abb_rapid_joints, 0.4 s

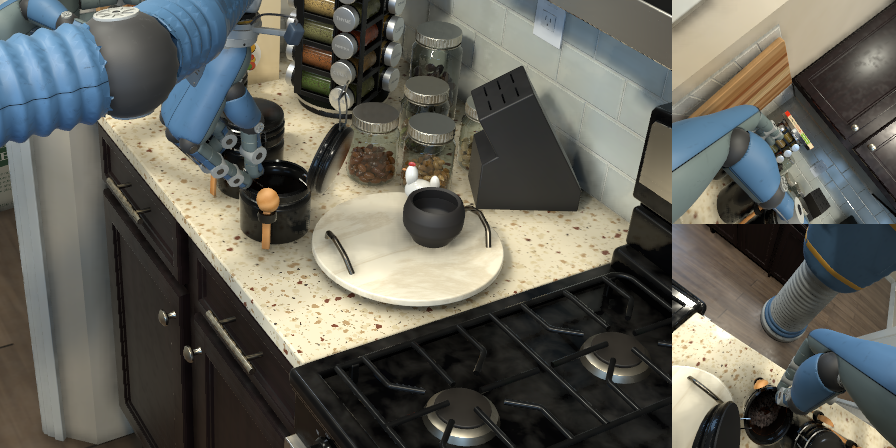R joints 94 4 79 58 107 85 51, 762 16 1034, 48 6 -87, -88 2 -48, 0, tips 26 63 198, 30 85 200, 11 72 101, -19 69 90. L joints 118 46 14 126 -37 82 52, 702 307 1175, 73 -68 -2, -68 -73 -9, 154, tips 26 17 196, 37 -167 199, 7 -168 200, -22 -169 194. Torso joints 381. Camera 128 -1282 1891, 44 71 -55, 87 -50 5
T_ROB_R: MoveAbsJ [93.7,4.2,79.4,58.1,107.0,85.0,51.2], vmax, fine, tool0;
T_ROB_R: g_MoveTo 0.0;
T_ROB_R: Set_thumb [26.4,63.4,197.7];
T_ROB_R: Set_index [30.3,85.1,200.4];
T_ROB_R: Set_middle [10.9,72.4,100.8];
T_ROB_R: Set_ring [-19.3,68.6,89.9];
T_ROB_L: MoveAbsJ [117.6,45.8,13.7,126.5,-37.2,82.5,51.9], vmax, fine, tool0;
T_ROB_L: g_MoveTo 153.6;
T_ROB_L: Set_thumb [26.5,17.3,196.4];
T_ROB_L: Set_index [37.1,-167.0,198.5];
T_ROB_L: Set_middle [7.0,-167.6,199.6];
T_ROB_L: Set_ring [-22.1,-168.7,193.6];
Set_torso [380.7];

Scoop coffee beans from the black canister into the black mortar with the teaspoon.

T_ROB_R: MoveAbsJ [94.0,5.7,78.9,61.1,104.6,81.1,52.6], vmax, fine, tool0;
T_ROB_R: g_MoveTo 0.1;
T_ROB_R: Set_thumb [30.9,81.6,191.6];
T_ROB_R: Set_index [33.2,66.4,192.8];
T_ROB_R: Set_middle [11.0,72.4,100.6];
T_ROB_R: Set_ring [-19.3,68.6,89.8];
T_ROB_L: MoveAbsJ [117.6,45.7,13.8,126.5,-37.1,82.5,51.9], vmax, fine, tool0;
